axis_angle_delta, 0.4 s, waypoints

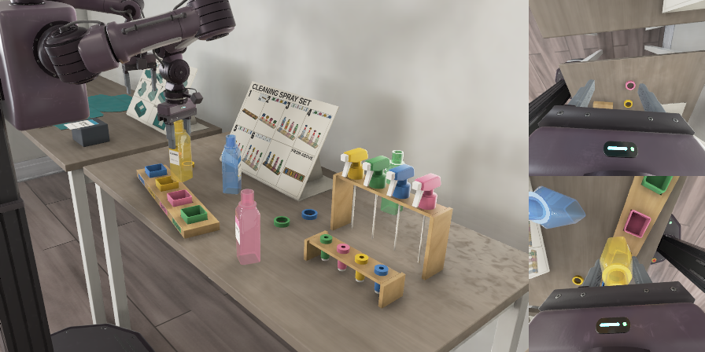R 385 -78 176, 0 -1 -100, -96 -27 1, 50. L 478 346 237, 0 0 -100, 98 -17 0, 80. Base. Camera -292 -1341 679, 57 72 -40, 79 -62 0

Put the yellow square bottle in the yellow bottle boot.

right position: -2.4 4.8 -0.4; rotation: 0.01 0.00 -1.00 24.4; gripper: 4.0
left position: 0.0 0.0 0.0
base: 0.0 0.0 0.0
